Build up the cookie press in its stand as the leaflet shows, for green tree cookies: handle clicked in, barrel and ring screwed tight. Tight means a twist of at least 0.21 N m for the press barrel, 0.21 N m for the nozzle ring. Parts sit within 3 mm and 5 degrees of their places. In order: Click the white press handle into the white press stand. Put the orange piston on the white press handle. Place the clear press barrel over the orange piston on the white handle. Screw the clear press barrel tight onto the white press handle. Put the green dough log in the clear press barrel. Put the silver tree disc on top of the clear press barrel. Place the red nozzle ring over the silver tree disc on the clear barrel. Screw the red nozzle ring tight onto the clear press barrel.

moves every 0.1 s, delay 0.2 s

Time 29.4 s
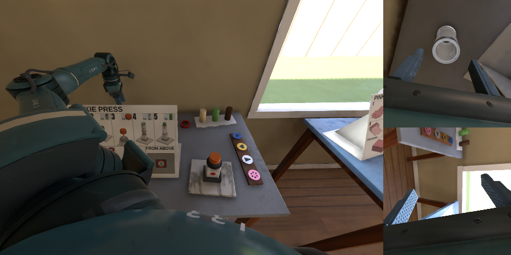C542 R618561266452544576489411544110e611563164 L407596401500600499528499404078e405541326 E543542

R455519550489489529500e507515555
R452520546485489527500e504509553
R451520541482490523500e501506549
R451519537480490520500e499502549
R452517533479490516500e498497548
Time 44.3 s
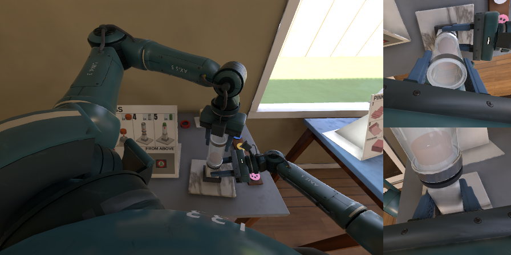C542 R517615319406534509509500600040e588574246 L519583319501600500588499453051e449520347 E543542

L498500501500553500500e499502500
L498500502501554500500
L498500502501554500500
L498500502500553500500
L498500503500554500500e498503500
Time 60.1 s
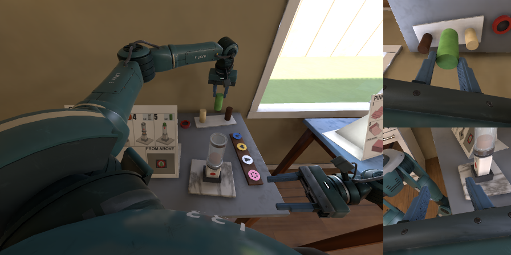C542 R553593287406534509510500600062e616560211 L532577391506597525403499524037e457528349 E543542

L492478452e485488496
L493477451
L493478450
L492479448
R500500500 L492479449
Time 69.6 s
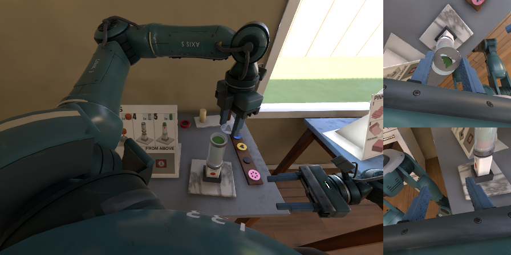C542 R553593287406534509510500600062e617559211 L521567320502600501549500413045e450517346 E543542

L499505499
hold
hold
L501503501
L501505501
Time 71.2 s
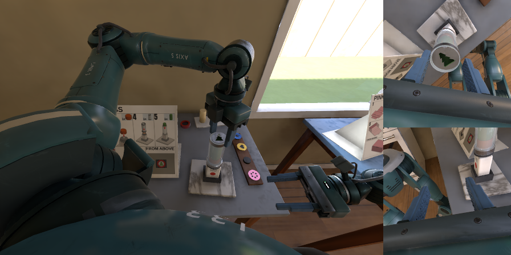C542 R553593287406534509510500600062e616559211 L519573319501600500552499415055e450520346 E543542

hold
R497504505500500500505 L499494501500500500528
R493510514 L498483502
R488517524 L496479514
R484522530500500500497 L492484532
R482526533 L488493547
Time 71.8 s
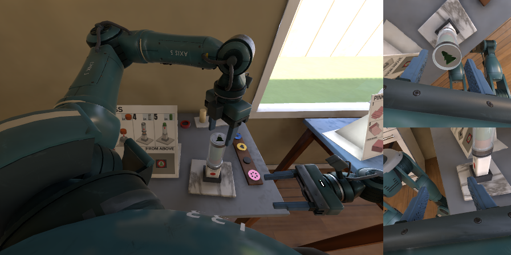C542 R551596291406534509510500600067e614562217 L519569320501600500552499415073e448518346 E543542

R483526534 L487502552
R482524534500501500500 L487508552e484510498
R478523533 L488510551e487507498
R473520528 L487513551
R467515522 L488516550
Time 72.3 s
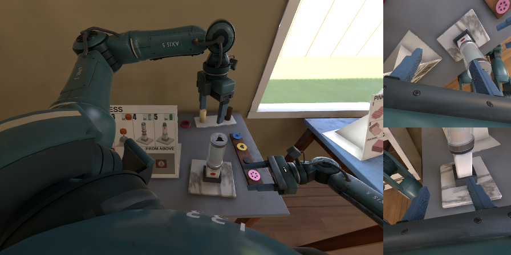C542 R541609309406533509510500600064e601571235 L513568345501600499552499415082e438523345 E543542

R463510516 L488518549
R460504509e486502513 L487519548
R465500504500501500500 L486522546
R474499502 L485527545
R485499501500500500469 L484533543
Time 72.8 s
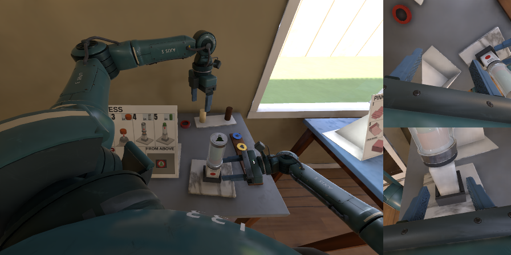C542 R521614318406533510510500599064e591574245 L505578374501600499552499415082e437528345 E543542

L483536539e504508502
R499500500 L483539535
L481542532
L481544528
L483545526
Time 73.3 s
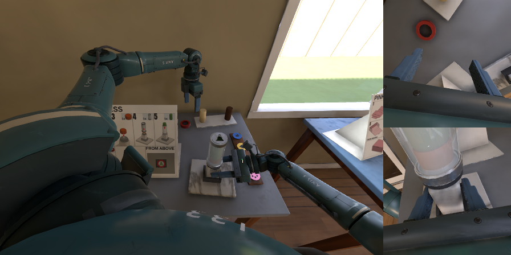C542 R517614319406534510510500599040e589574246 L495598395501600499552499415082e439534347 E543542

L488541519
L493533511
L498521505
R500501500500500500504 L500509502
R500502500
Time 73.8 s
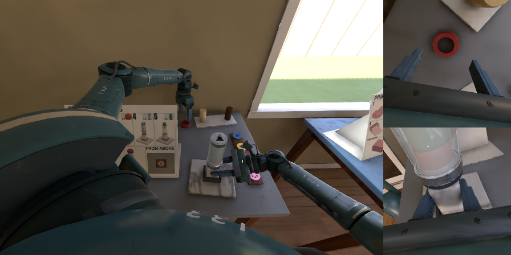C542 R517614319406534510510500599040e589574246 L489616403501600499552499415082e444542348 E543542

R500503500
hold
hold
L501489498500501500480
L502477495500503500500
L505467489500508500500
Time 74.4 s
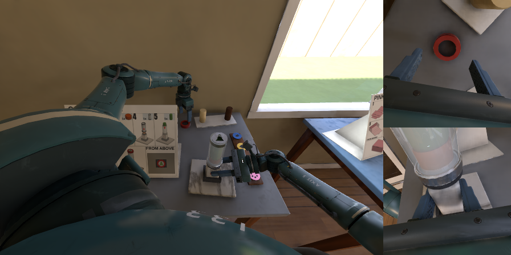C542 R517614319406533510510500599040e589574246 L489617403501600500552499415080e444541348 E543542

L508461482500514500500
L509461475500517500500
L510466471499518500500
L512470468499519500500e490487496
L513473466499519501500
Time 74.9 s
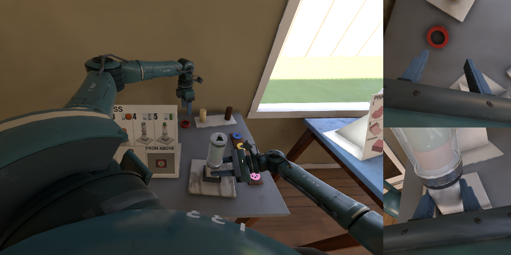C542 R517614319406533510510500599040e589574246 L492598394501600500532500405062e435535346 E543542

L513475464499519500500
L513479463499518500500
L513481461499518500500
L514481460500518500500
L514482460500519500500
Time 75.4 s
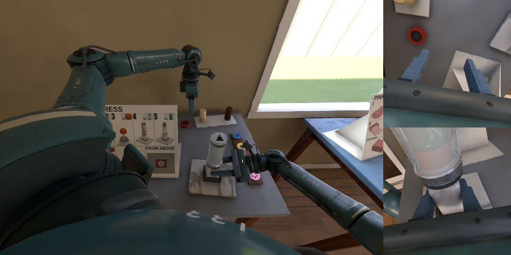C542 R517614319406533510510500599040e589574246 L499584375501600500498500400062e432531344 E543542

L514483460499519500500
L514484459499519500500
L514484459499519500500
L515483459499519500500e512486502
L515484459499518501500e516486503
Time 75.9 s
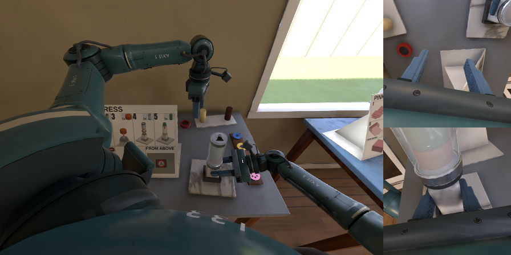C542 R517614319406533510510500599040e589574246 L507574351501600500460500408062e433528344 E543542

L515485460500518501500e518489504
L514487459500519500500e519489503
L514488457499518500500e522486502
L514493458499515500500
L512503471499509500500
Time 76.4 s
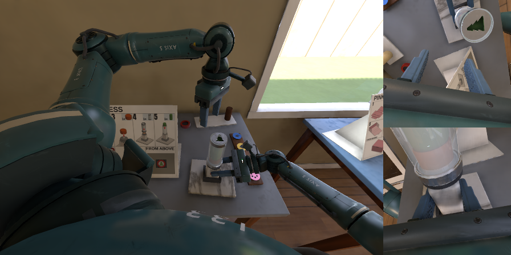C542 R517614319406533510510500599040e589574246 L514567331500600500433500426062e443520345 E543542

L507513486499504500500
L503512495
hold
hold
hold
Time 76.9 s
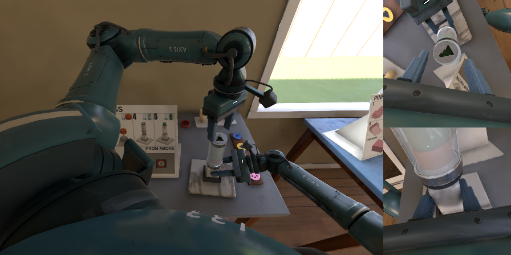C542 R517614319406533510510500599040e589574246 L518569320500600499425499434062e449520346 E543542

hold
L500500501
L500500502
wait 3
L500503500500508500497
L501505500500515500496
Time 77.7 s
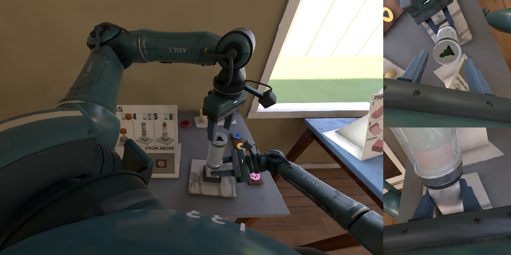C542 R517614319406533510510500599040e589574246 L518569321500600499425499434062e449520346 E543542

L501506500500518500500
L501506499500518500500
L500506499500517500500
L500505500500515500500
L500504500500509500500
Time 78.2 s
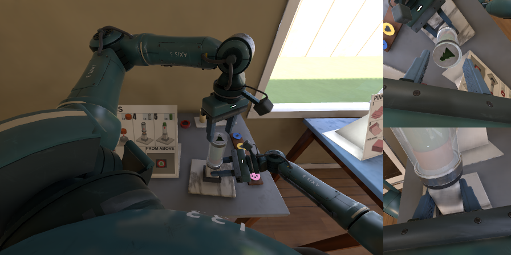C542 R517614319406533510510500599040e589574246 L519571320499600499410499457058e450522347 E543542

hold
hold
L500500500500500500497
L500500500500500500509
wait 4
L500500501500500500497
L500500501500500500496
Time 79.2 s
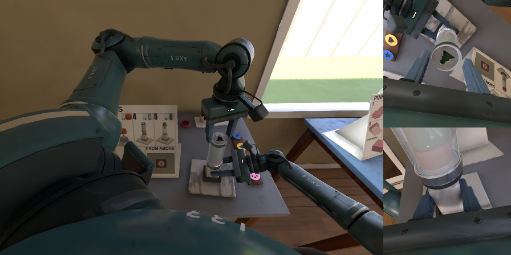C542 R517614319406533510510500599040e589574246 L519573320499600499405499468057e450523347 E543542

hold
L500500500500500500497
hold
L500500500499500500497
hold
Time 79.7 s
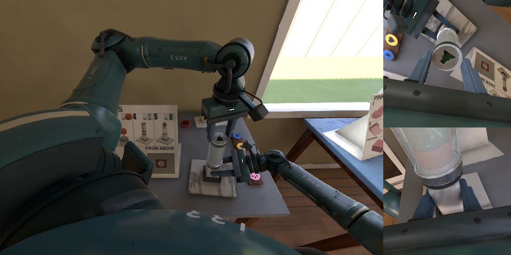C542 R517614319406533510510500599040e589574246 L519573320499600499405499468050e450523347 E543542

L499501500500500500497
hold
L498501499500500501497
hold
hold
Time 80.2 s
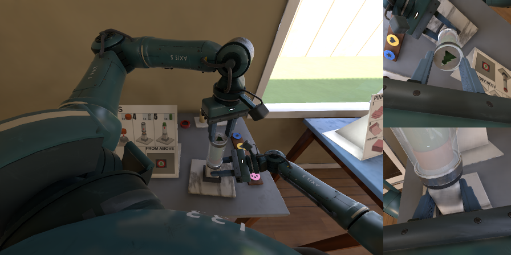C542 R517614319406533510510500599040e589574246 L520572321501600499405500467043e450523347 E543542

L500500500500500500500
hold
hold
hold
L500500500500500500500
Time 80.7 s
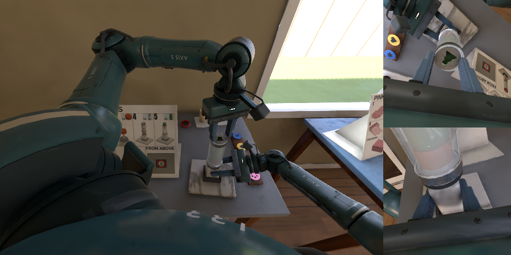C542 R517614319406533510510500599040e589574246 L520572321501600500405501467042e450523347 E543542

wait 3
L500500501500500500524
hold
hold
L500501500
hold
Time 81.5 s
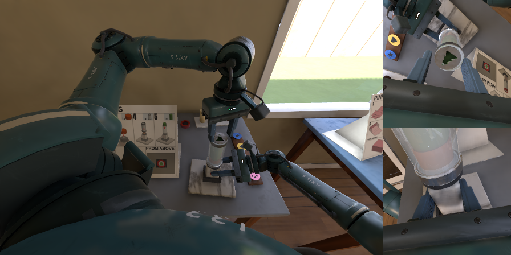C542 R517614319406533510510500599040e589574246 L520572321501600500405501467061e450523347 E543542

hold
hold
L498498500499500501500
L495497500
L493498499
L492499498
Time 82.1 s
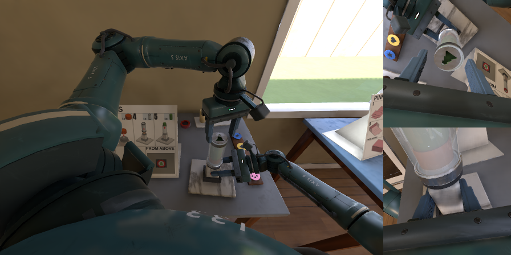C542 R517614319406533510510500599040e589574246 L519572320500600499405500467066e449523347 E543542

L494500498
L495500499
hold
hold
hold
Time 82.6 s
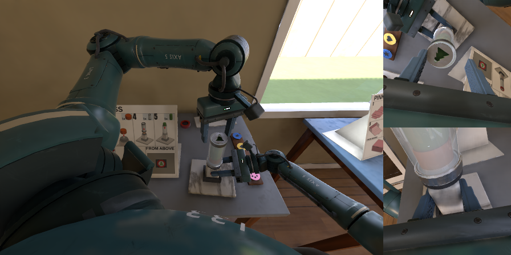C542 R517614319406533510510500599040e589574246 L516571320500600499406500467066e446523347 E543542

L500502500
L500504500
L500504500
L500503500
hold
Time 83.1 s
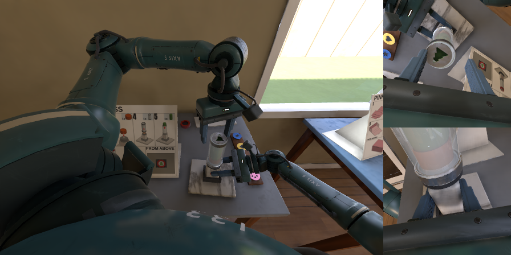C542 R517614319406533510510500599040e589574246 L516572320500600499406500467066e447524347 E543542

hold
L499501500
hold
L498502500
L498502499
hold
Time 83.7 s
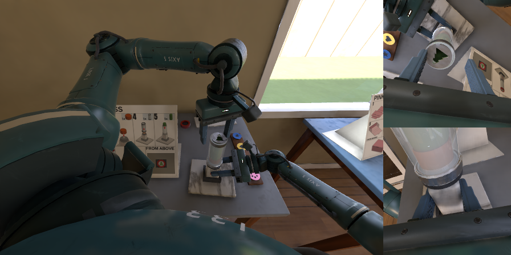C542 R517614319406533510510500599040e589574246 L516573320500600499406500467066e446524347 E543542

L499501500
L499500500
hold
hold
hold
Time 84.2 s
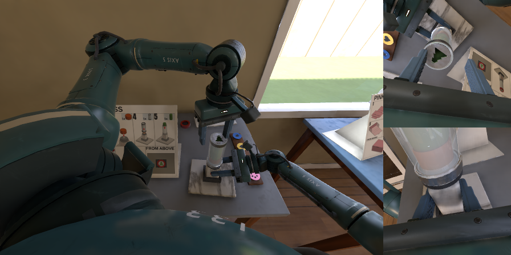C542 R517614319406533510510500599040e589574246 L515573319500600499405500467066e446524347 E543542

L500489502
L499479506500498501516
L497481522500493501500
L496490537500488500500
L495498541500484500500
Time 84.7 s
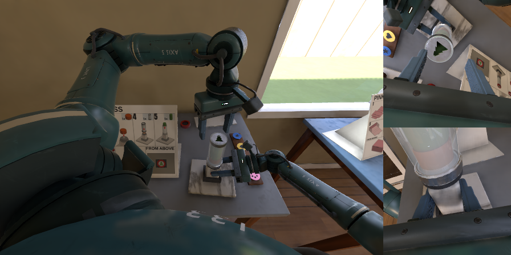C542 R517614319406533510510500599040e589574246 L514567323499600499407499463076e444523346 E543542

L494503539500482500500
L494506537500481500500e489502497
L494507536500481500500e492503498
L495508535501482500500e494505499
L494509534501482500500e494505499
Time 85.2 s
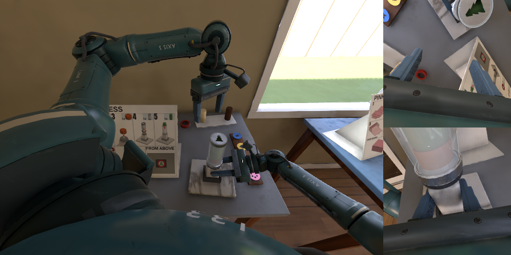C542 R517614319406533510510500599040e589574246 L511568346500600498426499433082e438525345 E543542

L493510535501481500500
L493511535500482500500
L494511534500482500500
L494511533500482500500
L493513533501482500500
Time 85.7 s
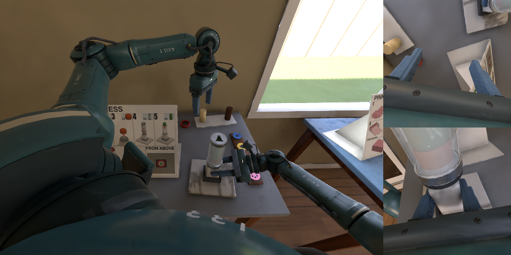C542 R517614319406533510510500599040e589574246 L508573362500600498451499413082e436528345 E543542

L492515533501482500500
L492516531500482500500
L492518528500482500500
L491520527501482500500
L490521526501482500500
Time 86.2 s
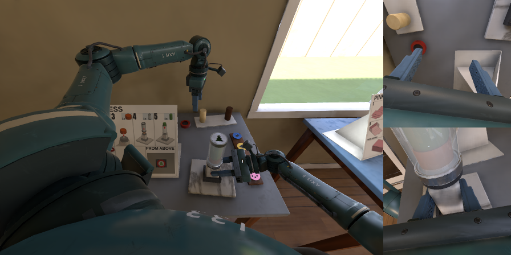C542 R517614319406533510510500599040e589574246 L504581379501600498483498401082e437531346 E543542

L489523525500481500500
L488525524500481500500
L486527522501482500500e501506501
L486528520501482500500e502504501
L487528519500482500500e503508501
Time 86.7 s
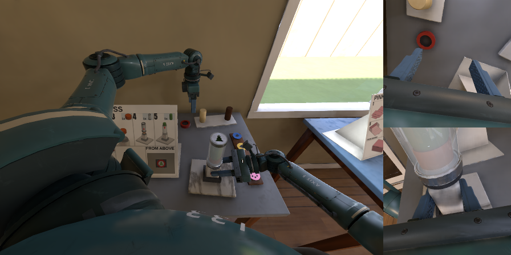C542 R517614319406533510510500599040e589574246 L497594392501600499517499402082e439535346 E543542

L488530519500482500500e506511502
L487533520500483500500e508510502
L487535519501485500500e509511502
L491532514501490500500e509512502
L495525507500496500500e505511500
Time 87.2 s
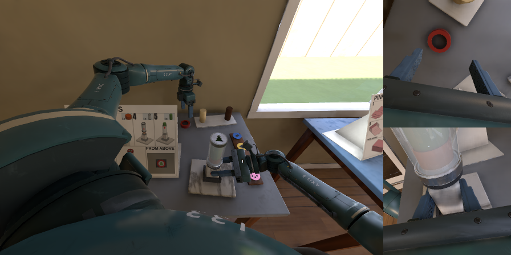C542 R517614319406533510510500599040e589574246 L490611402501600499548499412082e443540348 E543542

L498513502
L499505501
hold
hold
hold
hold
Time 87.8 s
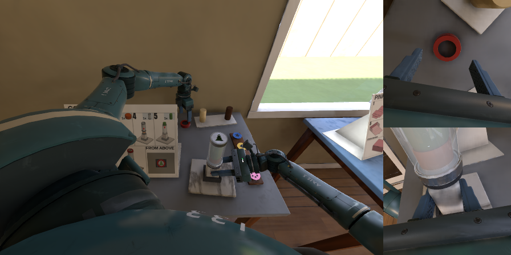C542 R517613319406533510510500599040e589574246 L489618404501600499551499414082e444542348 E543542

hold
Le503491501
Le504486502
Le504486501
Le504488500
Re499501500 Le507486501
Le510482501
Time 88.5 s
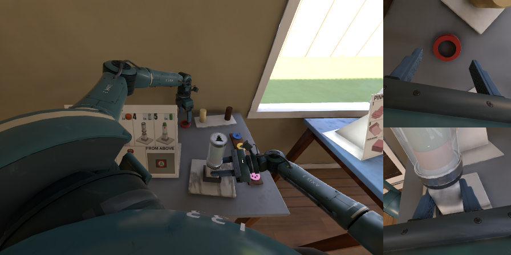C542 R517614319406533510510500599040e589574246 L489618404501600500551499414082e446539348 E543542

Le509484500
hold
hold
hold
L499511500
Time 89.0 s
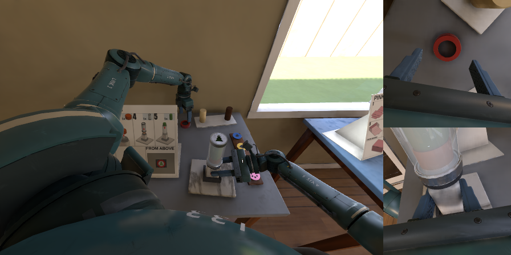C542 R517614319406533510510500599040e589574246 L489618404501600500551499414082e449533349 E543542

L499521499
L500528499e501520501
Re500500500 L500529499e500525500
L498525500e502519500
L499517500e501512499
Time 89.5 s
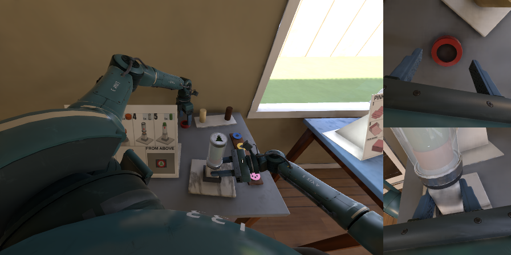C542 R517614319406533510510500599040e589574246 L489629403501600499551499414082e450541349 E543542

L500509500
hold
hold
L500500501500500500471
hold
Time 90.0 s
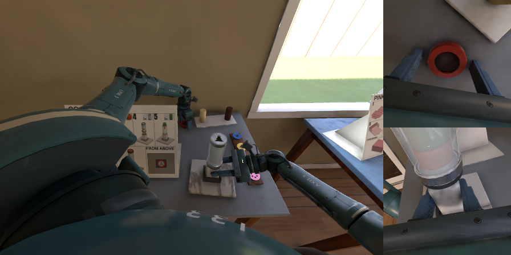C542 R517614319406533510510500599040e589574246 L488633403501600499551499414082e451544349 E543542

hold
hold
hold
hold
hold
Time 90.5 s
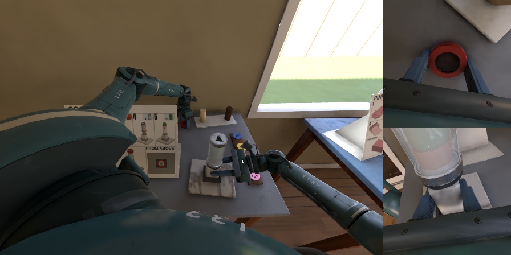C542 R517614319406533510510500599040e589574246 L488633403501600499551499414058e451544349 E543542

hold
L501487498
L503474495
L506462486500498500500
L510458477500495500500e475480495
L513457471500489500500e476483494
L514461469499484500500
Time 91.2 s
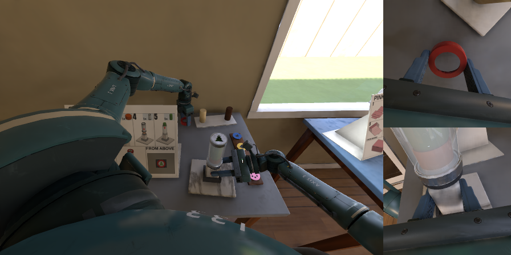C542 R517614319406533510510500599040e589574246 L490621399501600500553499415058e443536348 E543542

L515464468499481500500
L517465468499480500500
L516466468499481500500
L515465468499480500500
L514465469499480500500
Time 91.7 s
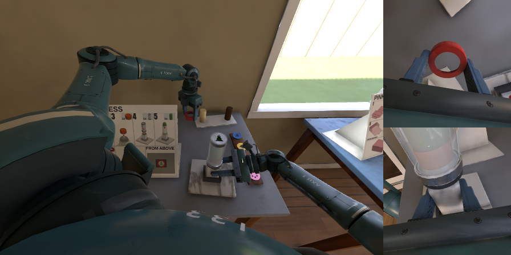C542 R517614319406533510510500599040e589574246 L499600382501600501576499435058e435529345 E543542

L513464470499480501500
L512463471499481501500
L511463471500480500500e501484497
L511468467500480500500e502484497
L513474463499481500500e505485498
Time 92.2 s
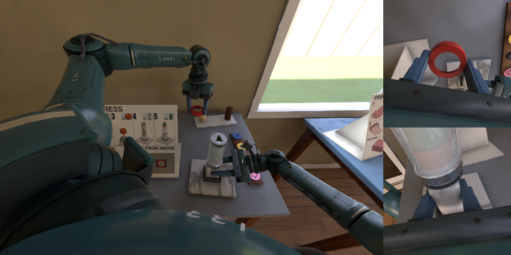C542 R517614319406533510510500599040e589574246 L506580365501600501594499467058e434522343 E543542

L514480459499481500500
L513484456499480500500
L513488454499480500500
L514491453499481500500
L514495451500483500500e518482498
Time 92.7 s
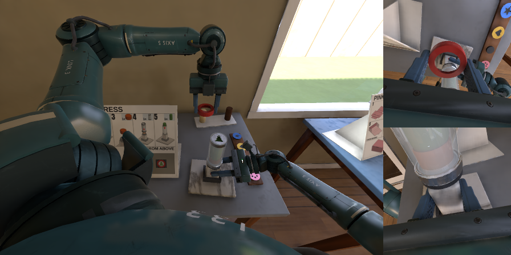C542 R517614319406533510510500599040e589574246 L513569343501600501600499503058e438515342 E543542

L513499451500486500500e519482498
L509507465499491500500e517490499
L506514479
L503512492
L501504498
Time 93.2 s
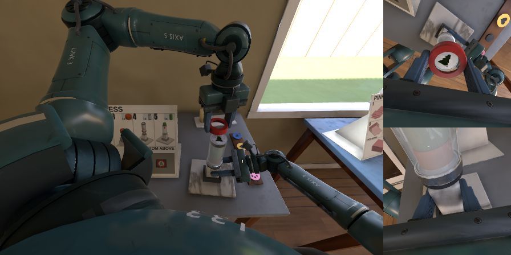C542 R517614319406533510510500599040e589574246 L519568321500600502596499528058e447508342 E543542

hold
hold
L501502499
L502503498
L501507498
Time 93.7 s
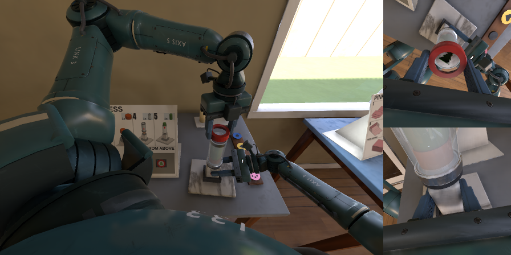C542 R517614319406533510510500599040e589574246 L519570319501600501596499528058e448508342 E543542

L500510499
L500511500
L500509500
L500506500
hold
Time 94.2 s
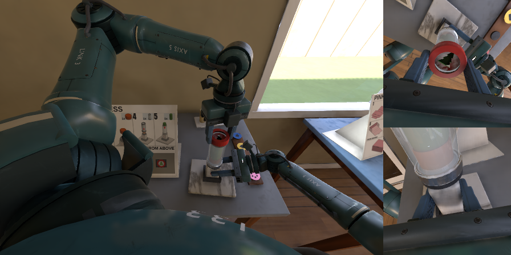C542 R517614319406533510510500599040e589574246 L520575318500600501596499528058e449510343 E543542

hold
L500503500500519500500
L500503500500539500500
L500503500500549500500e500505502
L500502501500551500500
L500502501500553500500
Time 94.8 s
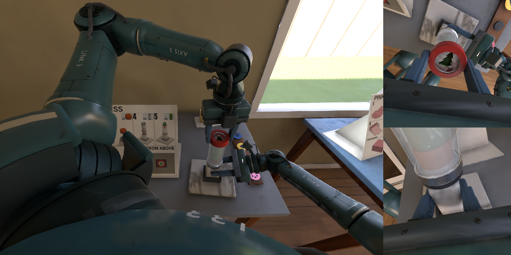C542 R517614319406533510510500599040e589574246 L519575318501600501600499492058e449511344 E543542

L500502501500553500500
L501502501500553500500e501504502
L501502501500553500500
L501502500500552499500
L501502500500553500500
